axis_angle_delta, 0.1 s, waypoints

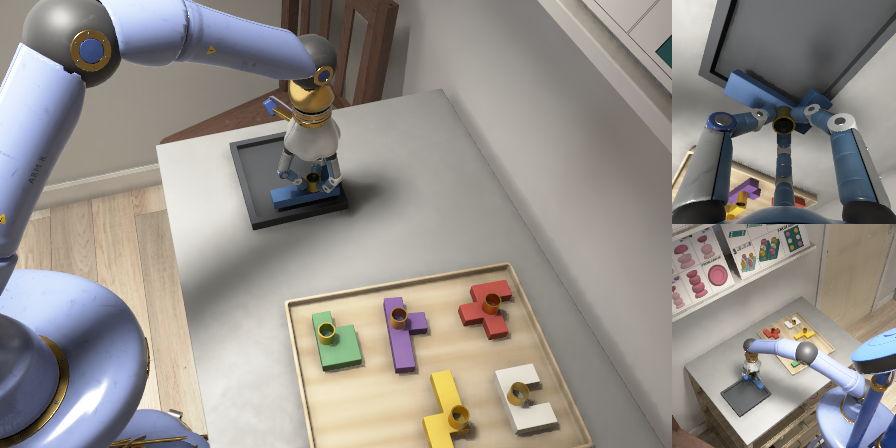R 531 287 68, 0 2 -100, 99 12 0, 19, tips 0 -18 144, 15 9 144, -15 9 144. Base. Camera 393 -410 864, 15 59 -79, 97 -24 1

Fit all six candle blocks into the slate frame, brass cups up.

position: -0.1 0.2 -0.3; rotation: -0.14 -0.73 -0.67 0.5; gripper: 0.5; thumb: 0.0 1.1 -0.5; index: -1.5 -0.9 -0.8; middle: 1.4 -0.7 -0.7
base: 0.0 0.0 0.0
